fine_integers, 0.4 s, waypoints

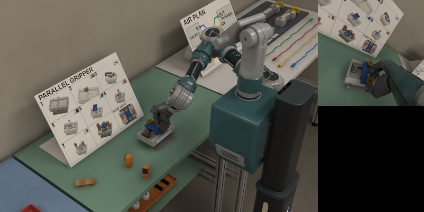R 407 -21 77, -1 0 -100, 95 -32 0, 18, tips 14 29 124, 24 61 125, 6 62 125, -11 43 56, -22 42 51. Base. Camera -443 1046 1162, 51 -63 -59, -78 -63 0
40690,-2077,7725,25533,18303,-122,1790,1424,2903,12413,2410,6139,12509,606,6248,12512,-1057,4266,5614,-2187,4158,5097,0,0,0

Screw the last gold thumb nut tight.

40693,-2155,7881,25428,18493,-164,2225,1386,2647,12357,2381,6416,12439,607,6519,12449,-989,4224,5552,-2143,4159,5095,-59,-39,2
